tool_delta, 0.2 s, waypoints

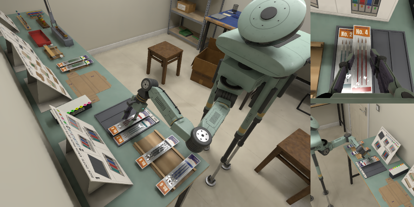R -108 794 675, -47 85 -25, -64 -13 76, 43. Base. Camera 851, 4 70 72, 100 -6 0

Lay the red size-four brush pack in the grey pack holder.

R497510507499500500492 B500500500
